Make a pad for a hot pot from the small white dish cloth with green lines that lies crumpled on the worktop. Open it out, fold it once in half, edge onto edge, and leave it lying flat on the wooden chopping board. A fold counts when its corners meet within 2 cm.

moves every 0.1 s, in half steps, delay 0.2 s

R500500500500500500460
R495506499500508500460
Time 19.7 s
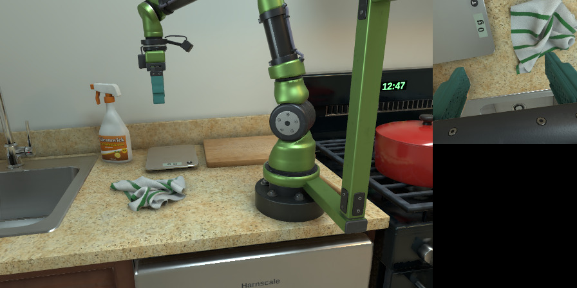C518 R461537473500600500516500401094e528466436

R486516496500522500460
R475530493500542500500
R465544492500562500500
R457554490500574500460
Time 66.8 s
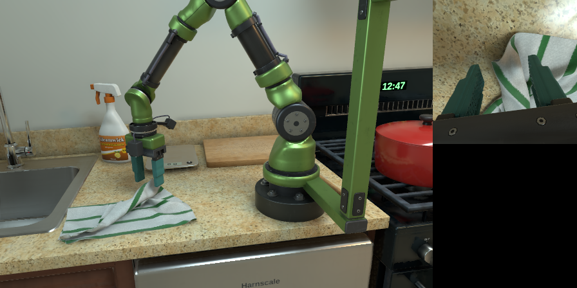C518 R455588445500600500587500450056e507473430

R500506500
hold
hold
R500500500500500500495
hold
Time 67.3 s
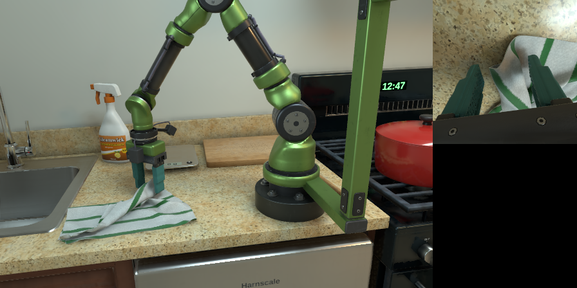C518 R455591445500600500587500450056e504475431

hold
hold
R500500500500500500495
hold
R500498500500500500495
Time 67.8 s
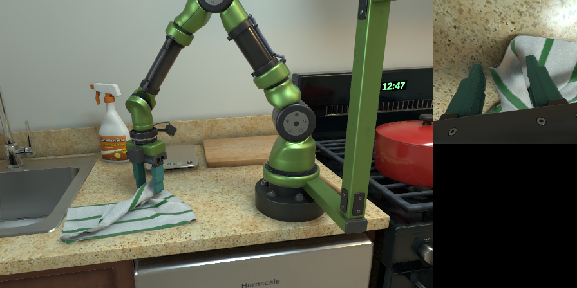C518 R455591445500600500587500450046e504475431

hold
R500500500500500500495
hold
R500500500500500500495
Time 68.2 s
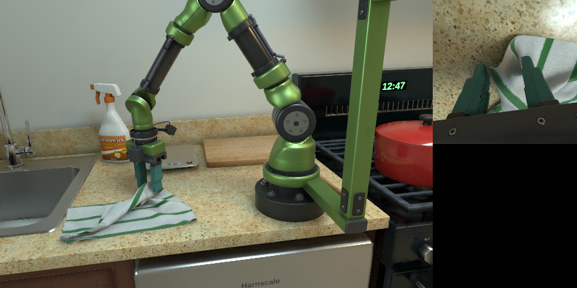C518 R455591445500600500587500450036e505475431

hold
R500500500500500500495
hold
R500500500500500500495
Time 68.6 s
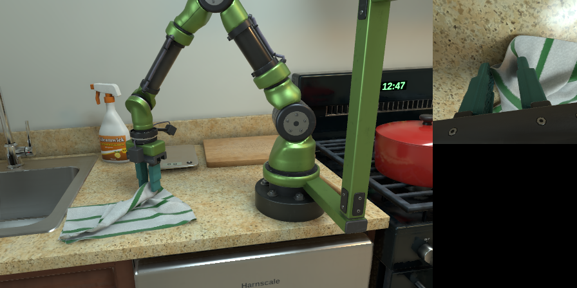C518 R455591445500600500587500450026e504475431

hold
R500500500500500500495
hold
R500500500500500500495
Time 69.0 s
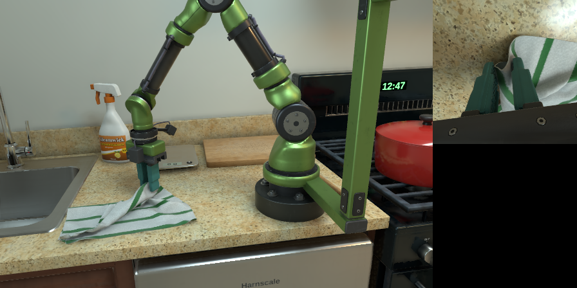C518 R455591445500600500587500450016e504475431

hold
R500500500500500500497
hold
R500500500500500500497
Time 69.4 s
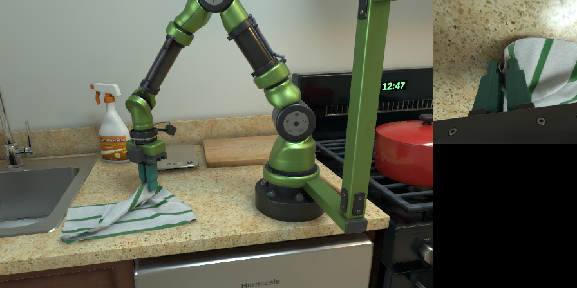C518 R455591445500600500587500450007e504475431

hold
hold
hold
R500500500500500500497
hold
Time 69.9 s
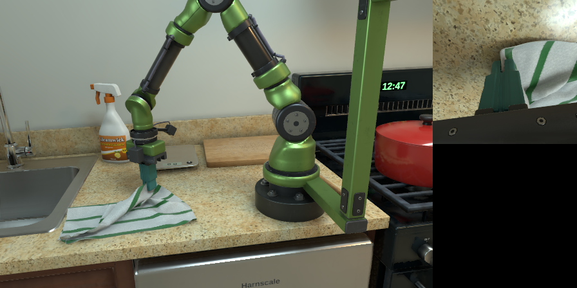C518 R455591445500600500587500450003e504475431

hold
R509484495500508500505
R522468490501518502500
R536456479504532502500
R547454470507542505500
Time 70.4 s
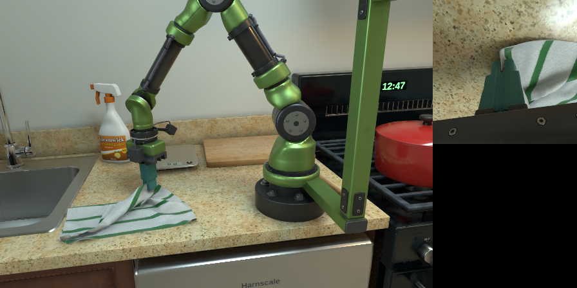C518 R456590445500600500586500448002e506474430

R550468466517544509500
R549486465525544511500
R546500464529542513500
R542514464527538514500e526496464
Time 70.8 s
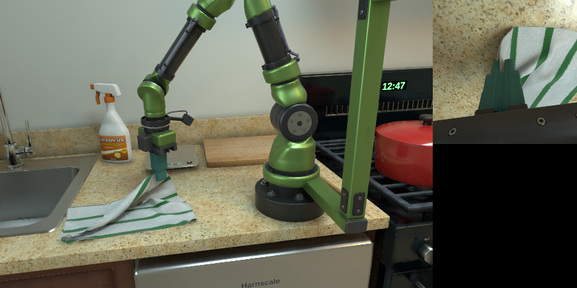C518 R466581438496599510566510425002e523467424

R538526466525532515500
R533534469522522515500
R528536472519516512500
R524536477515514510500
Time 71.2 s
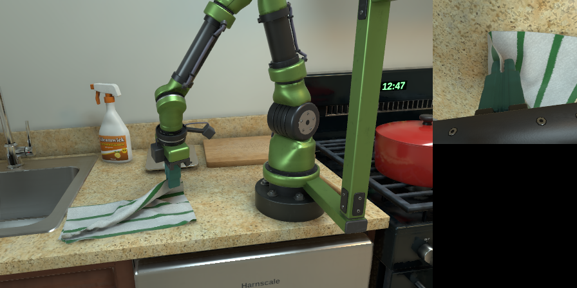C518 R474584432491595529545530416002e526467418

R518528483512512509500
hold
hold
R500500500
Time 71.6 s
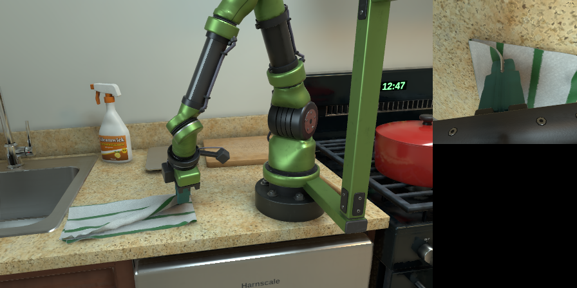C518 R479591427487590541534543417002e523470407

hold
R500500500500500500525
hold
hold
hold
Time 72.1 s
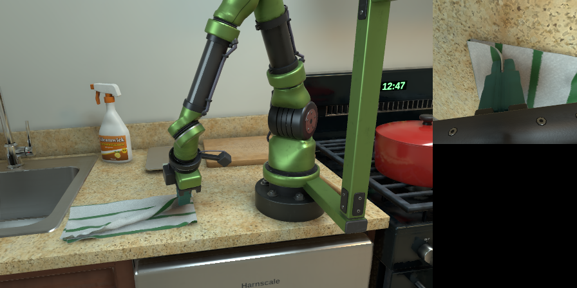C518 R479591426487590542533544416002e523470406

hold
hold
hold
hold
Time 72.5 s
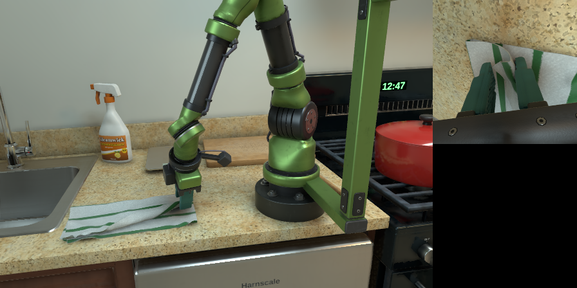C518 R479591426487590542533544416027e523470406

R501496497
R503482494
R502468487499502498500
R500454484497504499500
R495456487487510498500
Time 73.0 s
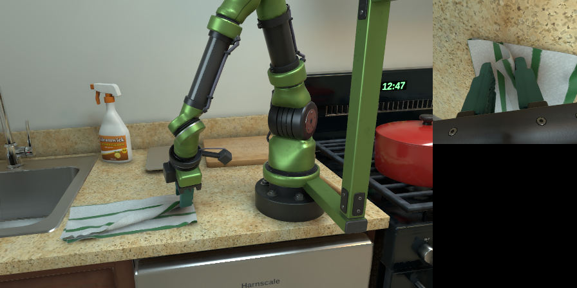C518 R480589425487590542533544416027e524469407

R485472495470522497500
R474488503458532495500
R466494506453536495500
R469496506458532495500
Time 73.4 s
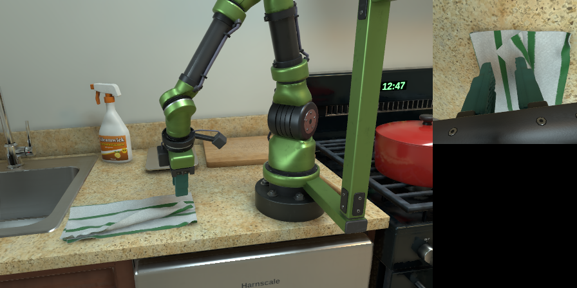C518 R478581423493595529524530407027e530466417

R477496504467524496500
R485498502480514498500
R494500501490506499500
R498500501
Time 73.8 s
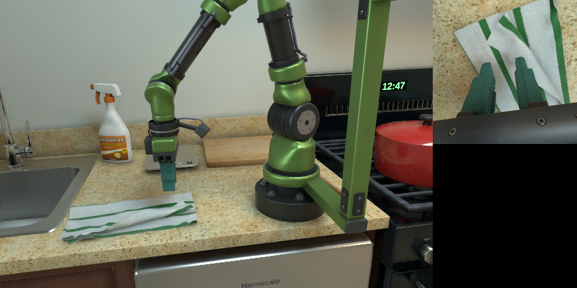C518 R472580425500600502504502400027e526466421

hold
hold
R500510500501484502500
R497520499500466500500
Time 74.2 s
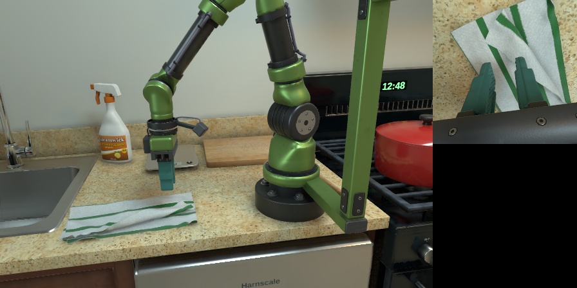C518 R471580425500600500502500400027e525467421

R495532496500448500500
R493540495500434500500
R494540497500436500500
R495536499500446500500
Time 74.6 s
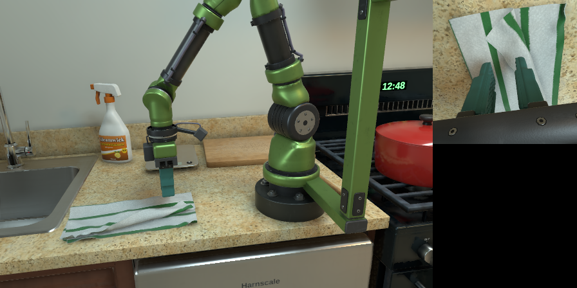C518 R471585424500600500531500405027e521468420

R497534499501468502500
R499532498
R500520500
R500506500
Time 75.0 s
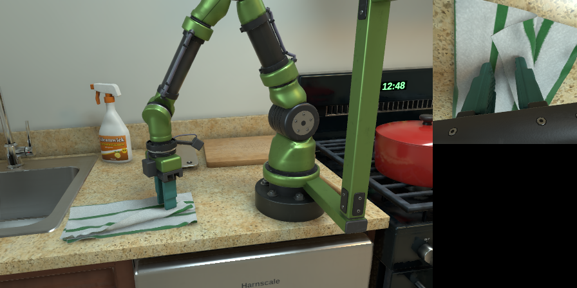C518 R470593424500600500559500419027e514471420

hold
hold
hold
R500500500500500500495
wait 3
R500500500500500500495
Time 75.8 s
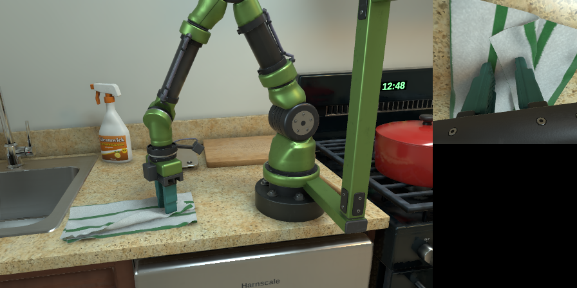C518 R470595424500600500559500419027e512472419

hold
R500500500500500500495
hold
R500500500500500500496
